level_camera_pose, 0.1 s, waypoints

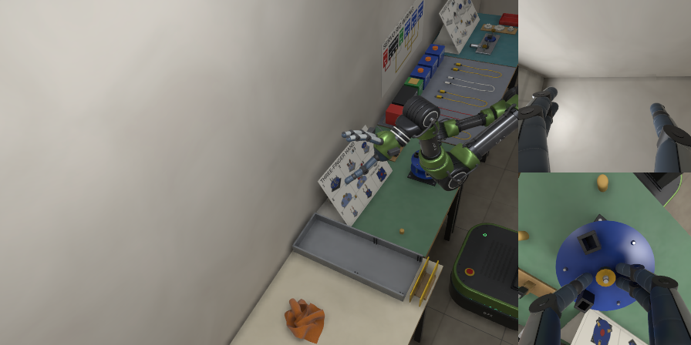R 500 1677 1524, 1 100 -1, 17 -2 -99, 32, tips 0 -26 146, 12 24 147, -12 23 146. L 70 898 847, -92 -12 -38, -6 98 -17, 126, tips 0 75 145, 12 -74 147, -12 -74 146. Base. Camera 2592, -15 72 68, 98 20 0
R625919631501600499517498401032t500500500i500500500m500500500 L517724462408488462494598483126t500500500i500500500m500500500 B500500500

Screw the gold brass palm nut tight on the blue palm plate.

R625919631500600500590500456033t500501500i500501500m500501500 L517725462m500499500
